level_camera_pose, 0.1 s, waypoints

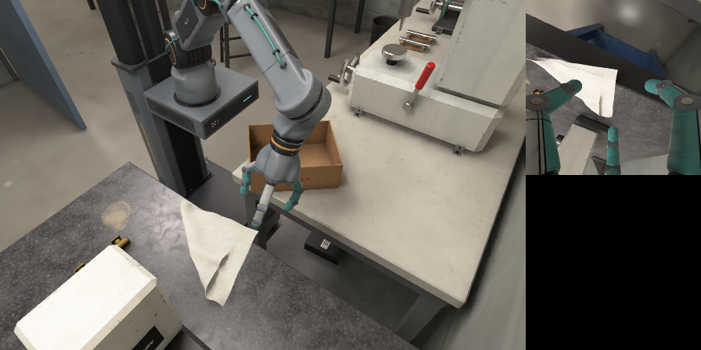R -17 575 443, -29 94 -19, 70 7 -71, 100, tips 0 -58 147, 51 29 146, -50 29 146. Camera 771, -2 73 68, 100 3 0
R496644361471594481570507429100t500500500i500500500m500500500

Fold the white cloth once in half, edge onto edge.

R496646362463590476566507425100t500499500
